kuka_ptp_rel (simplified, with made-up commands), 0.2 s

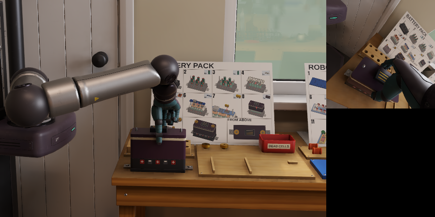R joints 64 87 101 101 -52 82 -60, 453 6 90, 0 0 -100, -15 99 0, 70, tips 15 4 124, 24 88 125, 6 89 125, -10 43 56, -22 42 50. Torso joints 567. Base. Camera 734 -1326 475, -20 96 -22, 98 20 1

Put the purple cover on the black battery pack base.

PTP_REL {A1 -0.11, A2 -1.04, A3 1.00, A4 -0.43, A5 1.11, A6 0.69, A7 0.40}
GRIP(79.7)
SET_thumb({thumb_x 0.0, thumb_y -6.8, thumb_z -0.1})
SET_index({index_x 0.0, index_y 6.0, index_z 0.0})
SET_middle({middle_x 0.1, middle_y 6.0, middle_z 0.0})
SET_ring({ring_x 0.1, ring_y -0.6, ring_z 1.1})
